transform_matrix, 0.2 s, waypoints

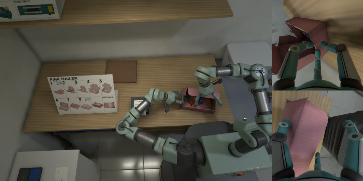R 365 -31 168, -24 -34 -91, -92 37 11, 142, tips 0 -84 145, 71 41 147, -71 41 147. L 434 118 68, 7 -78 -62, -6 62 -78, 21, tips 0 18 146, 15 -14 147, -16 -9 146. Base. Camera -106 439 1192, 50 -2 -86, -11 -99 -4
right matrix: -0.296 -0.924 -0.244 0.365 -0.867 0.367 -0.337 -0.031 0.401 0.112 -0.909 0.168; gripper: 0.142; thumb: 0.000 -0.084 0.145; index: 0.071 0.041 0.147; middle: -0.071 0.041 0.147
left matrix: -0.996 -0.055 0.068 0.434 -0.088 0.619 -0.781 0.118 0.001 -0.784 -0.621 0.068; gripper: 0.021; thumb: 0.000 0.018 0.146; index: 0.015 -0.014 0.147; middle: -0.016 -0.009 0.146
base: 0.000 0.000 0.000

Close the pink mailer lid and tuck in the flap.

right matrix: -0.379 -0.876 -0.299 0.348 -0.842 0.461 -0.282 -0.016 0.385 0.144 -0.912 0.169; thumb: 0.000 -0.079 0.147
left matrix: -0.996 -0.059 0.069 0.434 -0.090 0.639 -0.764 0.116 0.001 -0.767 -0.642 0.053; gripper: 0.023; thumb: 0.000 0.017 0.146; index: 0.017 0.017 0.140; middle: -0.016 -0.008 0.146
